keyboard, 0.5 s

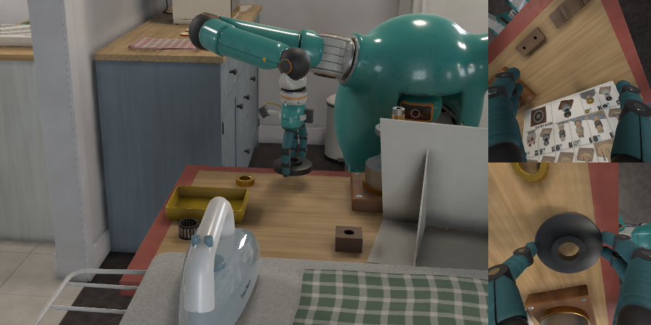R 111 559 1484, 0 100 0, 32 0 95, 84, tips 0 -52 145, 12 48 146, -12 49 146. L 630 387 1325, 0 100 0, 70 0 -72, 126, tips 0 75 145, 12 -74 147, -12 -74 147. Camera 610, 0 35 94, 100 0 0

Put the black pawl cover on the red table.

R> f21 x15
